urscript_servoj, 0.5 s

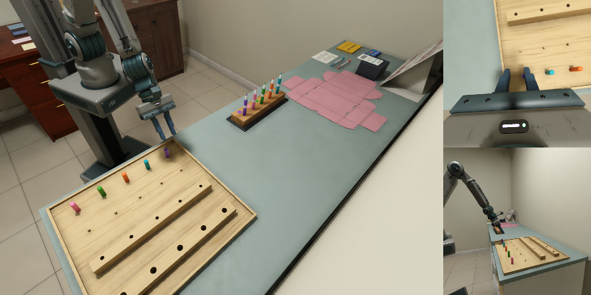R joints 12 23 -6 128 43 -2 -37, 534 -152 120, 47 -20 -86, -39 -92 0, 29. Torso joints 517. Camera 942 -566 657, -30 61 -73, 89 46 2
servoj([0.2007, 0.4055, -0.0963, 2.2349, 0.7559, -0.0313, -0.6388])
rq_move(189)
set_torso([0.517])

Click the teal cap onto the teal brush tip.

servoj([0.6955, 0.4929, 0.2334, 2.2752, 0.5243, -0.1976, -0.5628])
